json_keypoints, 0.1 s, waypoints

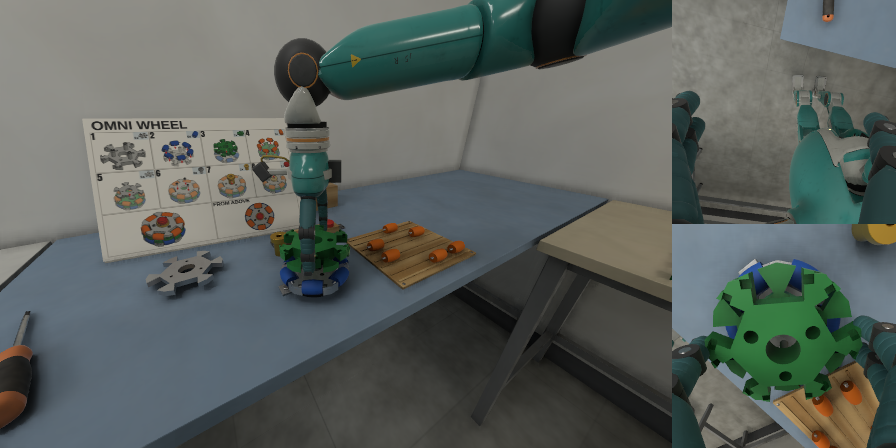R 453 -241 80, -1 0 -100, 75 -66 0, 112, tips 0 -67 146, 12 62 147, -12 62 147. L 361 240 453, 0 0 -100, 0 -100 0, 126, tips 0 75 145, 12 -74 147, -12 -74 147. Base. Head -40 26. Camera 178 -59 269, 69 -58 -43, -64 -77 0
{"right": {"points": [453.8, -240.9, 200.1, 403.6, -197.9, 80.2, 502.7, -284.8, 80.0], "thumb": [0.0, -66.5, 145.6], "index": [11.5, 62.1, 147.0], "middle": [-11.5, 62.5, 146.7]}, "left": {"points": [360.5, 239.8, 572.5, 360.6, 166.7, 452.6, 360.4, 312.8, 452.5], "thumb": [0.0, 75.1, 145.4], "index": [11.5, -74.1, 146.5], "middle": [-11.5, -74.1, 146.5]}, "base": [0.0, 0.0, 0.000], "head": [-0.699, 0.448]}

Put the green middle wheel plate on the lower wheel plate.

{"right": {"points": [453.1, -236.6, 198.1, 408.1, -198.8, 78.1, 497.0, -275.2, 78.0], "thumb": [0.0, -47.9, 148.5], "index": [11.5, 48.5, 149.0], "middle": [-11.5, 47.4, 148.8]}, "left": {"points": [361.5, 238.7, 572.6, 361.5, 165.6, 452.7, 361.3, 311.7, 452.5]}, "base": [0.1, -1.0, -0.001], "head": [-0.694, 0.447]}
